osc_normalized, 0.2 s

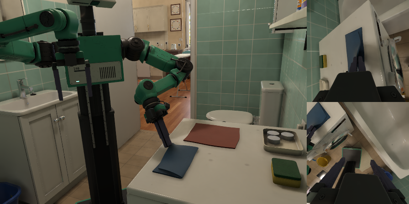R 374 -102 1091, 0 0 -100, 0 -100 0, 80. L 470 179 894, 66 8 -75, -61 -54 -59, 3. Camera 1126 -115 1256, -90 34 -27, 37 93 -5

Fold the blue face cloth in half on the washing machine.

[0.000, 0.000, 0.000, 0.000, 0.000, 0.000, -1.00, -0.028, 0.001, -0.100, 0.032, 0.022, 0.019, 1.00]
